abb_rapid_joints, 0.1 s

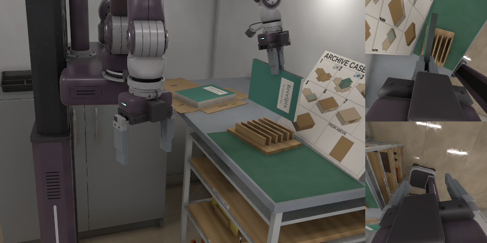R joints 88 22 2 132 0 23 -25, 70 -486 183, 0 0 -100, -89 -45 0, 94. L joints -20 47 -6 85 15 41 -57, 553 -34 221, 16 -24 -96, -92 -39 -6, 13. Torso joints 791. Base. Camera -29 -1225 552, 21 90 -38, 98 -21 5
T_ROB_R: MoveAbsJ [88.2,22.1,2.3,132.4,-0.1,23.0,-24.9], vmax, fine, tool0;
T_ROB_R: g_MoveTo 94.0;
T_ROB_L: MoveAbsJ [-20.3,47.0,-5.7,85.2,14.8,40.6,-57.5], vmax, fine, tool0;
T_ROB_L: g_MoveTo 12.8;
Set_torso [791.5];
Set_base [0.0,0.0,0.0];

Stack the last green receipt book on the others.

T_ROB_R: MoveAbsJ [88.1,22.2,2.3,132.3,-0.1,23.0,-24.8], vmax, fine, tool0;
T_ROB_L: MoveAbsJ [-22.1,42.2,-4.5,91.3,0.2,35.9,-41.7], vmax, fine, tool0;
T_ROB_L: g_MoveTo 0.0;
Set_base [0.2,0.0,0.0];
